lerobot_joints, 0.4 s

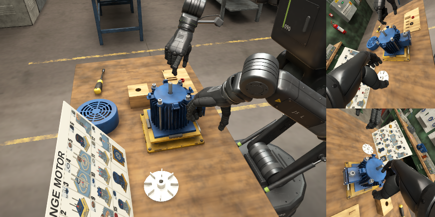R joints 93 27 -89 97 73 -58 23, 510 4 242, 5 -4 -100, 64 77 0, 43, tips 15 5 123, 15 83 118, 6 44 74, -10 40 66, -21 39 60. L joints 50 49 -24 94 82 -89 -28, 497 288 243, 0 0 -100, -57 82 0, 59, tips 15 -10 125, 21 -84 126, 4 -84 125, -13 -85 122, -28 -87 109. Torso joints 305. Base. Camera 720 756 702, -15 -76 -64, -98 20 -1
{"right_j1.pos": 92.8, "right_j2.pos": 27.3, "right_j3.pos": -88.9, "right_j4.pos": 97.2, "right_j5.pos": 73.5, "right_j6.pos": -57.9, "right_j7.pos": 23.5, "right_grip.pos": 45, "right_thumb_x.pos": 15.0, "right_thumb_y.pos": 5.4, "right_thumb_z.pos": 123.1, "right_index_x.pos": 14.8, "right_index_y.pos": 82.6, "right_index_z.pos": 117.6, "right_middle_x.pos": 6.0, "right_middle_y.pos": 44.0, "right_middle_z.pos": 74.4, "right_ring_x.pos": -10.1, "right_ring_y.pos": 40.2, "right_ring_z.pos": 65.9, "right_little_x.pos": -21.3, "right_little_y.pos": 38.8, "right_little_z.pos": 59.6, "left_j1.pos": 50.2, "left_j2.pos": 48.9, "left_j3.pos": -23.6, "left_j4.pos": 94.5, "left_j5.pos": 81.5, "left_j6.pos": -88.8, "left_j7.pos": -27.9, "left_grip.pos": 62, "left_thumb_x.pos": 14.9, "left_thumb_y.pos": -9.8, "left_thumb_z.pos": 124.6, "left_index_x.pos": 20.8, "left_index_y.pos": -84.1, "left_index_z.pos": 125.7, "left_middle_x.pos": 4.0, "left_middle_y.pos": -84.2, "left_middle_z.pos": 125.4, "left_ring_x.pos": -12.7, "left_ring_y.pos": -85.1, "left_ring_z.pos": 121.5, "left_little_x.pos": -27.8, "left_little_y.pos": -87.2, "left_little_z.pos": 108.8, "t1.pos": 304.8, "forward.pos": 0.0, "left.pos": 0.0, "turn_left.pos": 0.0}

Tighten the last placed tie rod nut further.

{"right_j1.pos": 91.3, "right_j2.pos": 26.6, "right_j3.pos": -92.4, "right_j4.pos": 98.1, "right_j5.pos": 67.1, "right_j6.pos": -55.8, "right_j7.pos": 26.4, "right_grip.pos": 19, "right_thumb_x.pos": 16.5, "right_thumb_y.pos": 24.6, "right_thumb_z.pos": 106.7, "right_index_x.pos": 17.1, "right_index_y.pos": 67.0, "right_index_z.pos": 107.5, "right_middle_x.pos": 5.7, "right_middle_y.pos": 43.7, "right_middle_z.pos": 73.8, "right_ring_x.pos": -10.4, "right_ring_y.pos": 40.3, "right_ring_z.pos": 66.3, "right_little_x.pos": -21.5, "right_little_y.pos": 38.7, "right_little_z.pos": 60.0, "left_j1.pos": 50.2, "left_j2.pos": 48.9, "left_j3.pos": -23.6, "left_j4.pos": 94.5, "left_j5.pos": 81.5, "left_j6.pos": -88.8, "left_j7.pos": -27.9, "left_grip.pos": 62, "left_thumb_x.pos": 15.0, "left_thumb_y.pos": -9.5, "left_thumb_z.pos": 124.6, "left_index_x.pos": 20.8, "left_index_y.pos": -84.1, "left_index_z.pos": 125.6, "left_middle_x.pos": 4.4, "left_middle_y.pos": -84.2, "left_middle_z.pos": 125.4, "left_ring_x.pos": -12.8, "left_ring_y.pos": -85.2, "left_ring_z.pos": 121.6, "left_little_x.pos": -27.8, "left_little_y.pos": -87.3, "left_little_z.pos": 108.8, "t1.pos": 304.5, "forward.pos": 0.0, "left.pos": 0.1, "turn_left.pos": 0.0}
